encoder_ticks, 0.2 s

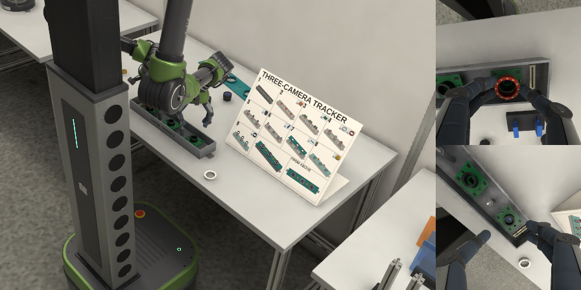R joints -17 -28 110 33 -106 57, 210 -121 102, 0 0 -100, 80 -61 0, 59, tips 0 -39 145, 12 37 147, -12 38 147. L joints -54 -25 100 -29 -102 -47, 210 128 55, 0 -2 -100, 20 98 -2, 35, tips 0 26 145, 12 -26 146, -12 -26 146. Torso joints 816. Base. Camera -754 -1090 1123, 58 51 -63, 70 -71 8
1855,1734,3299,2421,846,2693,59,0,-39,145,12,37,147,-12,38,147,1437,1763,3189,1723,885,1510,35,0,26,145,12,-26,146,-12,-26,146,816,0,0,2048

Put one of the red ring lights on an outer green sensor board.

1855,1734,3299,2421,846,2693,60,0,-40,146,12,38,147,-12,38,147,1436,1770,3168,1725,896,1516,20,0,17,143,12,-19,145,-12,-20,145,816,0,0,2048
